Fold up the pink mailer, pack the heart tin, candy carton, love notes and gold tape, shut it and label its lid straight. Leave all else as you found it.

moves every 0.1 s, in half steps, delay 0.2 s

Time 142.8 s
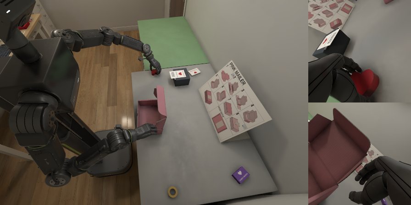C557 R490679324541589521579454541023t513522605i517557605m503557605r490558602l477559592e390674273 L496714470500600501421500561055t512493605i518425606m503427605r489427602l477426592e417633470

Lt501490500i500503500m500503500
Lt501483498i500507500m500505499r500504500l500504500
Lt502475495i500512499m500509499l500505500
Lt501473493i500513498m500512498r500504500
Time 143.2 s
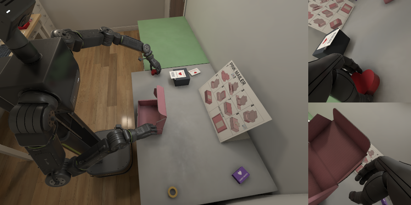C557 R490679324541589521579454541023t513522605i517557605m503557605r490558602l477559592e390674273 L496714470500600501421500561046t513488605i518430606m503429605r489429602l477427592e417633470

L499494497t501472492i499515497m501516497
L499484497m501517497r500505500l500504500
L498456499
L497438501
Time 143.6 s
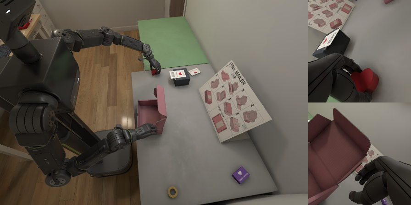C557 R490679324541589521579454541023t513522605i517557605m503557605r490558602l477559592e390674273 L496714470500600501421500561042t513485604i518433605m503428606r489434602l477432592e417633470

L497446501t501474492i499513498m501515497
Lt500479495i500510499m501514498
Lt500484497i500507500m501512498
Lt500485497i500506499
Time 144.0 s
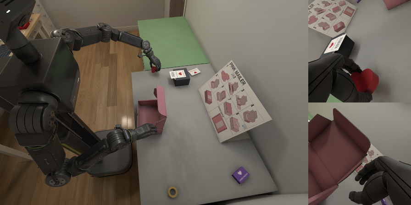C557 R490679324541589521579454541023t513522605i517557605m503557605r490558602l477559592e390674273 L496706471500600501421500561042t513486604i518433605m503429606r489437602l477436592e414628473

Li499506499
R498498496 L498496496
R510500480496504502500 L488490469498496499500t500482496i499507499
R525504459491510504500 L475482429498492496500t500476494i499510499m501514497e469470524
